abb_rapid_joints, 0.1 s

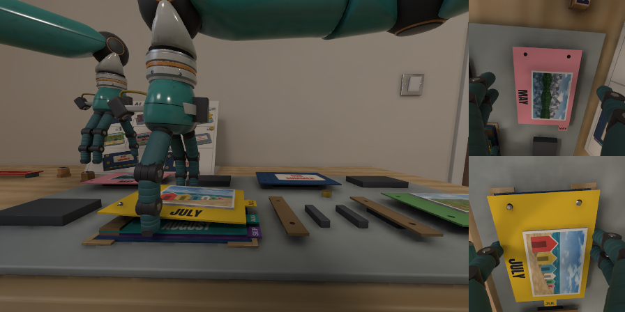R joints 126 30 -80 100 98 -82 97, 411 91 39, 4 4 -100, 100 -1 4, 105, tips 0 -61 146, 12 61 147, -12 61 147. L joints 114 72 -75 82 99 -95 -143, 584 294 84, 0 1 -100, 100 1 0, 126, tips 0 73 145, 12 -71 147, -12 -71 147. Torso joints 381. Base. Head 1 6. Camera 187 2 118, 99 2 -10, 2 -100 0
T_ROB_R: MoveAbsJ [125.8,29.9,-80.3,99.5,97.8,-82.5,96.9], vmax, fine, tool0;
T_ROB_R: g_MoveTo 105.3;
T_ROB_R: Set_thumb [0.0,-61.3,146.4];
T_ROB_R: Set_index [11.5,61.0,147.5];
T_ROB_R: Set_middle [-11.5,61.2,147.5];
T_ROB_L: MoveAbsJ [113.7,71.9,-74.9,81.6,99.5,-94.7,-143.4], vmax, fine, tool0;
T_ROB_L: g_MoveTo 126.1;
T_ROB_L: Set_thumb [0.0,72.6,145.5];
T_ROB_L: Set_index [11.5,-71.2,146.7];
T_ROB_L: Set_middle [-11.5,-70.5,147.1];
Set_torso [380.7];
Set_base [0.0,0.0,0.0];
Set_head [1.2,5.8];

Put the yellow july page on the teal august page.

T_ROB_R: MoveAbsJ [125.6,28.8,-80.7,97.8,98.6,-83.6,96.0], vmax, fine, tool0;
T_ROB_R: g_MoveTo 90.4;
T_ROB_R: Set_thumb [0.0,-54.0,147.4];
T_ROB_R: Set_index [11.5,54.2,148.8];
T_ROB_R: Set_middle [-11.5,55.5,148.4];
T_ROB_L: g_MoveTo 126.0;
T_ROB_L: Set_thumb [0.0,72.5,145.5];
T_ROB_L: Set_index [11.5,-70.7,146.8];
T_ROB_L: Set_middle [-11.5,-70.9,147.1];
Set_base [0.0,-0.2,0.0];
Set_head [1.3,5.8];
